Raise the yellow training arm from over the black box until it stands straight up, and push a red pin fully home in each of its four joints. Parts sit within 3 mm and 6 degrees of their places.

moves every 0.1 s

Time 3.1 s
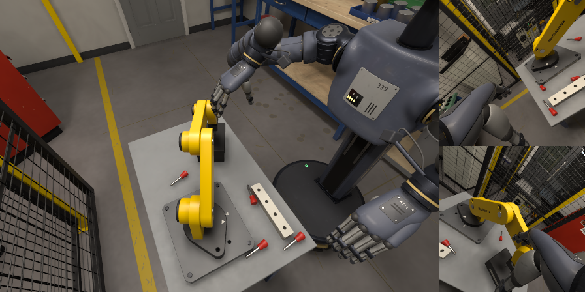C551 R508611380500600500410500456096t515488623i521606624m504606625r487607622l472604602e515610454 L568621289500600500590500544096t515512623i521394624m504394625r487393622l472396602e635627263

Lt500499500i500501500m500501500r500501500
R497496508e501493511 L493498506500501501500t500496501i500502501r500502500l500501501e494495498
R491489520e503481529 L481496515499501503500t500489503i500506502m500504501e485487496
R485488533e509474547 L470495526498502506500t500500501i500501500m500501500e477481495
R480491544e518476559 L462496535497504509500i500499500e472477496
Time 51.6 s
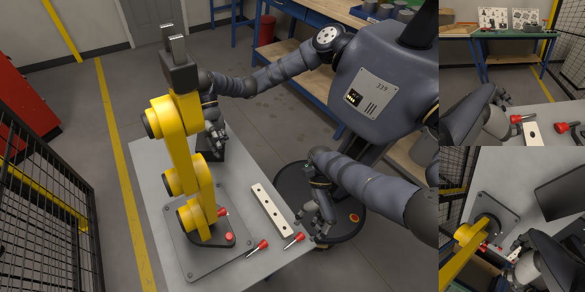C551 R494630354535517408490598514025t515519624i515575625m506544574r490541565l479540559e526639444 L559667304451580465441499581026t516482624i515425625m506456574r490460566l479461559e583585281

R499497504 L501504500
hold
hold
L500507500
L499515499
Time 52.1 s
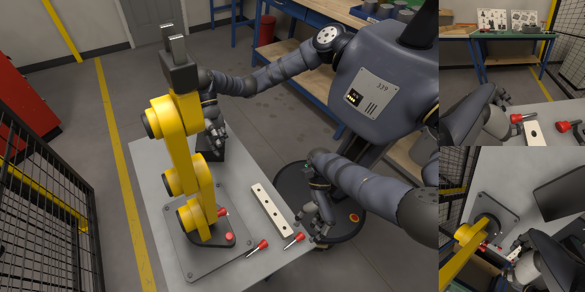C551 R494629354535517408490598514025t515519624i515575625m506544574r490540566l478539559e526639445 L559670304451580465442500581026t516482624i515425625m506456574r490460566l479461559e582586282

L500519499
L501520500500501499500
L501517500
L501512500
L500506500
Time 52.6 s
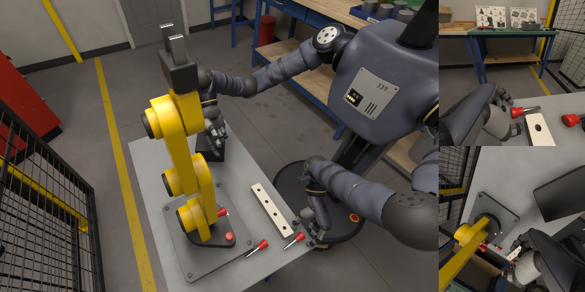C551 R494629354535517408490598514025t515519624i515575625m506544574r490540566l478539559e526639445 L559678303451580465442501582026t516482624i515425625m506456574r490460566l479461559e580593284

hold
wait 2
Lt500492500i500508500
Lt499488500i500512500
Lt499489500i500512500
Lt499490500i500508500
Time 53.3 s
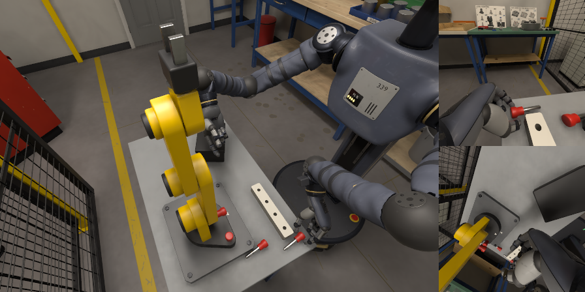C551 R494629354535517408490598514025t515519624i515575625m506544574r490540566l478539559e526639445 L559679303451580465442500582011t515472624i515435626m506456574r490460566l479461559e580593284

Lt501500500i500501500
Lt501494498i501509497m500500499r500500499l500500499
Lt502486495i503517494m500500497r500500497l500500498
Lt502478492i504522491l501500497
L500498500m500500497r500500497
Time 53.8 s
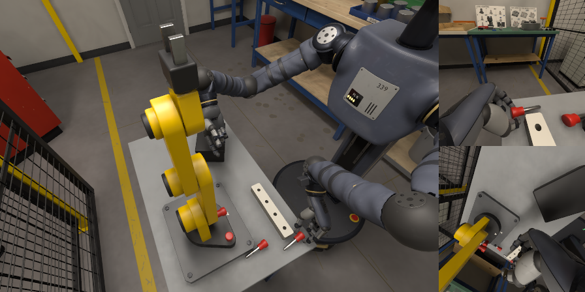C551 R494629354535517408490598514025t515519624i515575625m506544574r490540566l478539559e526639445 L559679303451580465442500582008t515471624i516438625m507456572r490460564l479461557e580593284

L500495500t501481494i503518494m500500497r500500497l501499497
L500491500t501489497i502511497m500500497
L500487500t501491498i501509498m500500497r500500497l500500498
L500488500m500500497r500499497l500500498
Lm500500497l500500498
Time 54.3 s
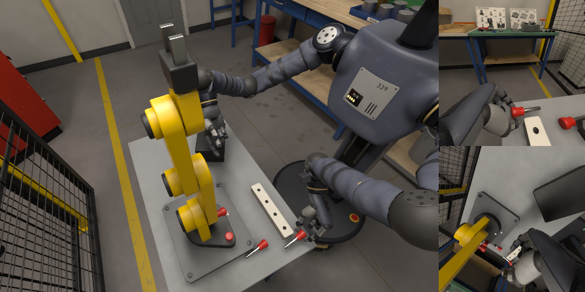C551 R494629354535517408490598514025t515519624i515575625m506544574r490540566l478539559e526639445 L559674303451580465442500582009t515471624i515438625m507456568r490460560l479461554e581590283

Lm500500497r500499497l500499498
hold
Lm500500497r500499498l500499499
hold
hold
Lm500499499r499499499l500499499
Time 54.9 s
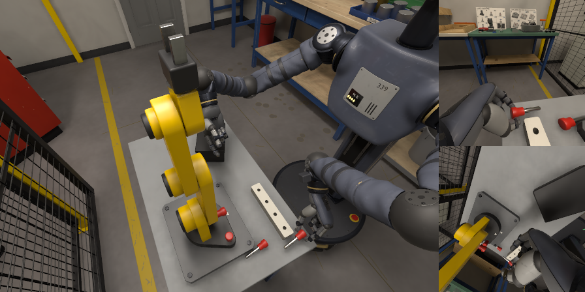C551 R494629354535517408490598514025t515519624i515575625m506544574r490540566l478539559e526639445 L559674303451580465442500582010t515471624i515438625m507455563r490458556l478459551e581590283

hold
hold
L497484501507499505500
L493467503514499510500
L489457505518499513500t502487496i502512496r500499500
L484454507521499514500t502490497i502509497
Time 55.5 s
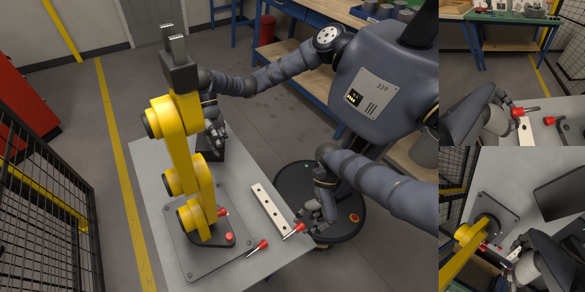C551 R494629354535517408490598514025t515519624i515575625m506544574r490540566l478539559e526639445 L554659306440578482443474578009t515471624i515438625m507455562r490457556l478458551e590580275

L479453508522499515500t502489497i502510497
L477454507523499516500t502487496i502513496
L476456507523500516500t502484496i502515495
L476457508523500516500t502482495i503517494
L476457509523499516500t502480494i503519493
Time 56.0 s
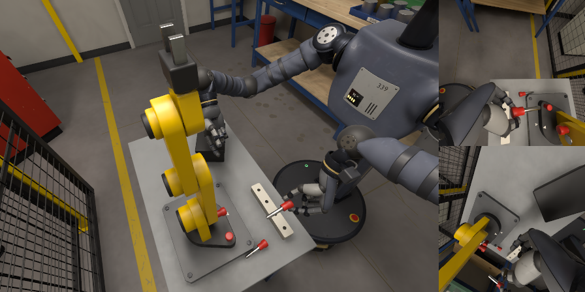C551 R494629354535517408490598514025t515519624i515575625m506544574r490540566l478539559e526639445 L541634312420559512456429555009t515470624i516438625m507455562r490457556l478458551e613572263

L475458509523499516500t502478493i503522492
L475460509523499517500
L474463509523499517500
L473466508523499516500
L472467508523499516500e508509496
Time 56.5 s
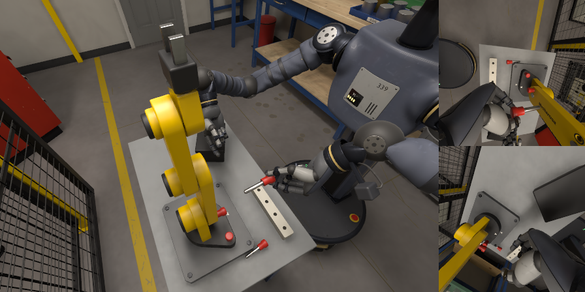C551 R494629354535517408490598514025t515519624i515575625m506544574r490540566l478539559e526639445 L526611317407523528481403516008t515470624i515438625m507455562r490457556l478458551e624575259

L472469507522499516500e505508497
L474474505521500515500e502509498
L477482502518500513500e500511498
L481489499514499510500e498513498
L487496497508500505500e498508499
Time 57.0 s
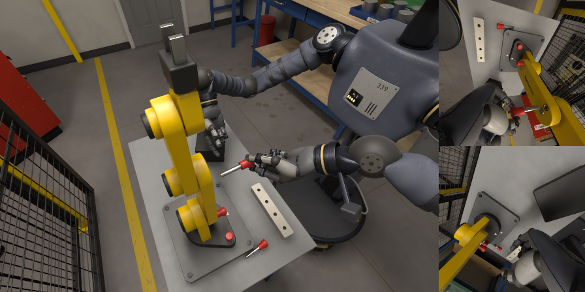C551 R494629354535517408490598514025t515519624i515575625m506544574r490540566l478539559e526639445 L513599319405492529503401483008t515470624i515438625m507455562r490457556l478458551e624580258

L491500496503500502500e498502500
Lt501486496i503515495e498503500
L499501500t500492498i502510497
hold
hold
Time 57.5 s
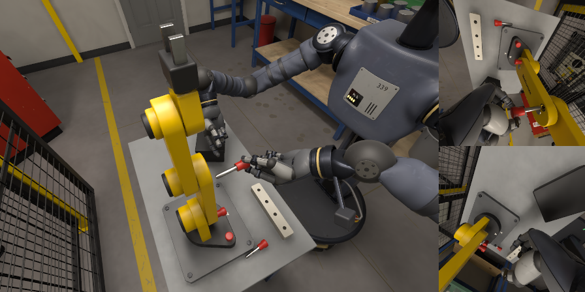C551 R494629354535517408490598514025t515519624i515575625m506544574r490540566l478539559e526639445 L512599318405491529504402482009t515471624i516438626m507455562r490457556l478458551e623582258

L499500500499501500500
L498500500499503501500
L497500499499504502500
L496501498
L496501498
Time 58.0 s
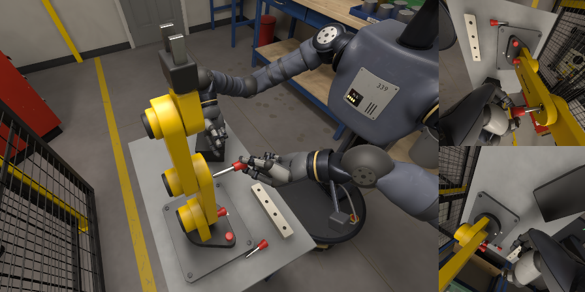C551 R494629354535517408490598514025t515519624i515575625m506544574r490540566l478539559e526639445 L510599318406490533505402483009t515471624i516438625m507455562r490457556l478458551e623582258

L497500499
L497500499
L497500499
L496500498
L496499497
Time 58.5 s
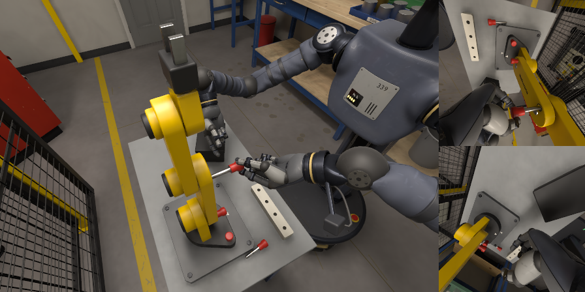C551 R494629354535517408490598514025t515519624i515575625m506544574r490540566l478539559e526639445 L508599317406490533505402483009t515471624i516438625m507455562r490457556l478458551e622582258

L497499498
hold
hold
L496500498
L491500496
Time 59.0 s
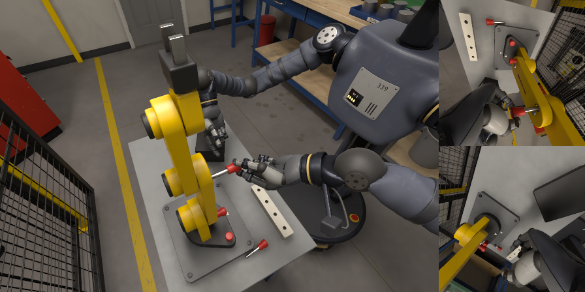C551 R494629354535517408490598514025t515519624i515575625m506544574r490540566l478539559e526639445 L506599316406490533505402483009t515471624i516438625m507455562r490457556l478458551e621582258

L488500494
L486500493
L486500492
L487500492
L490500494
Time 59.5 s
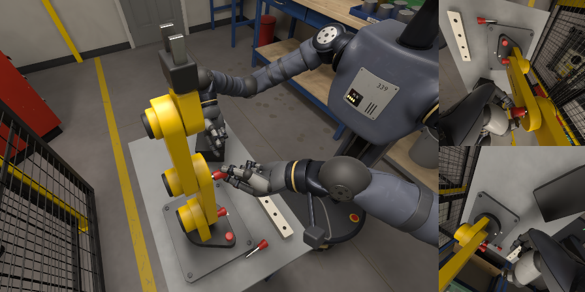C551 R494629354535517408490598514025t515519624i515575625m506544574r490540566l478539559e526639445 L500599312406490533505402483009t515471624i516438625m507455562r490457556l478458551e616583260

L493500496e495498502
L496500498e498497501
L497500498t502490497i501509497
L497500498t503487496i502511496
Lt503485496i502514496
Lt504483495i503516495
Lt504481494i503518494
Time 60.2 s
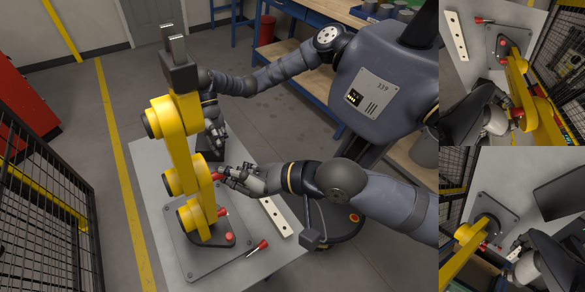C551 R494629354535517408490598514025t515519624i515575625m506544574r490540566l478539559e526639445 L498599312406490533505402483009t514470624i515438625m507455562r490457556l478458551e615583260

L499501500t504479493i504521492
hold
hold
hold
Lt503482494i502517494
Lt501493498i500507498
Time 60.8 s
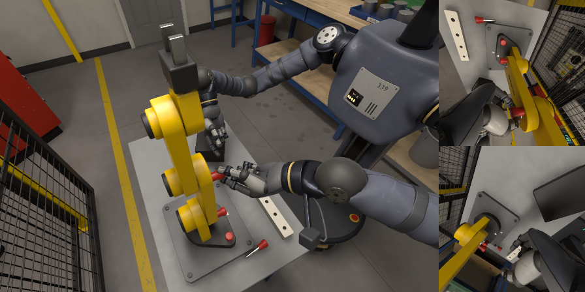C551 R494629354535517408490598514025t515519624i515575625m506544574r490540566l478539559e526639445 L498599312406490533505402483009t515470624i517438625m507455562r490457556l478458551e615583260

Lt500501500i500499500
Lt500502500i500498500
L499500499t500503500i500497500
Lt500503500i500496500
Lt501510500i500490500m500501504r500502503l500501503
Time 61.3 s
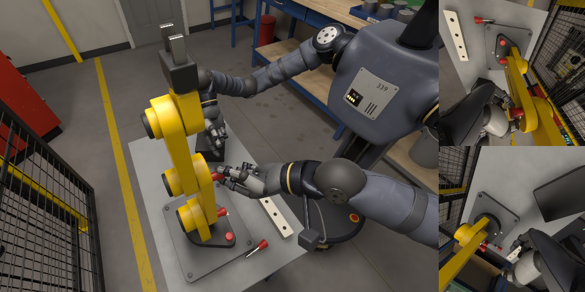C551 R494629354535517408490598514025t515519624i515575625m506544574r490540566l478539559e526639445 L497599311406490533505402483015t514474624i516434625m507455562r490457556l478458551e615583260

Lt501507500i500491500m500502507r500501503
Li499493500m499501509r500502507l501502506
Lm499501507r500500504l501501504
L501500500m500500505r500500502l500500503
L514501503504497498500r500500502l500500502
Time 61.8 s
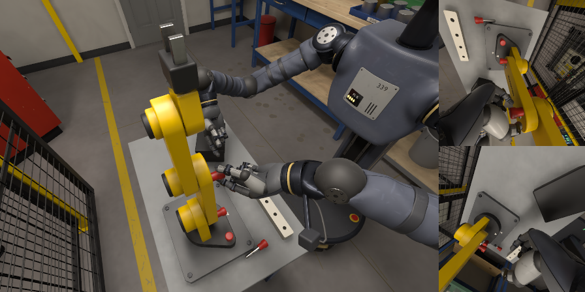C551 R494629354535517408490598514025t515519624i515575625m506544574r490540566l478539559e526639445 L498599312406490533505402483025t515481624i516425625m506457573r490458562l478460557e615583260

L530502506510492496500
L541505506515488494500r500500502
L546511506518485493500r500500502l501500501
L541517504520483492500l501500501
L532520501522483491500
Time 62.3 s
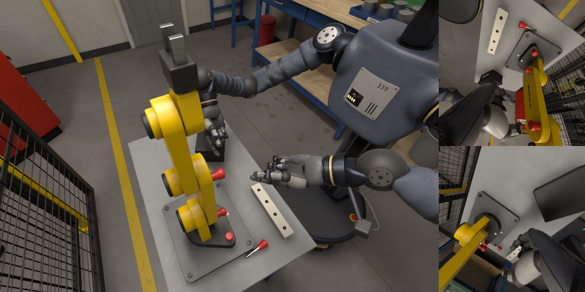C551 R494629354535517408490598514025t515519624i515575625m506544574r490540566l478539559e526639445 L520606313400497504500412453025t515481624i515425625m507457574r490459565l479461559e630585256

L524524499522483491500r500501501
L520526498522483492500
L516528496522483492500
L513530495521483491500
L510532494521483491500
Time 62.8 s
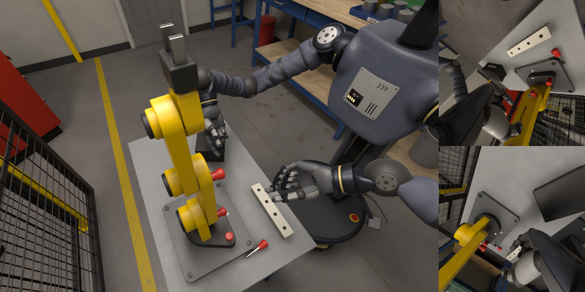C551 R494629354535517408490598514025t515519624i515575625m506544574r490540566l478539559e526639445 L529622310405518475508437423025t515481624i515425625m507457574r490460566l479461559e636593255

L508534493521483491500
L505535492521483491500
L502536491521483492500e501513501
L499537490521483492500
L498537490521483491500
